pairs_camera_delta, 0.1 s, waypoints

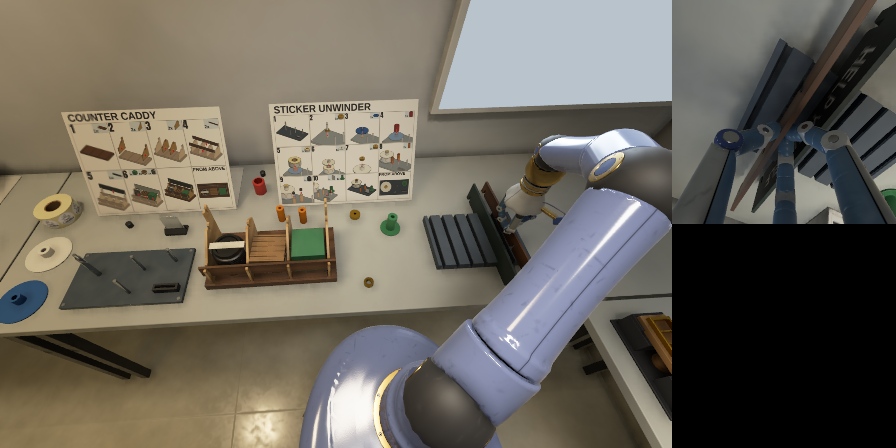R 468 4 834, 6 59 80, -100 8 2, 2, tips 0 -12 146, 7 5 144, -4 5 145. Base. Camera 744, 0 -60 -80

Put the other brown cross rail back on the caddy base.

position x=-22 y=-23 z=-33 grip=-1 thumb thumb_x=+0 thumb_y=+16 thumb_z=-8 index index_x=-16 index_y=-10 index_z=-11 middle middle_x=+16 middle_y=-12 middle_z=-13 | base forward=+0 left=+0 turn_left=+0.1
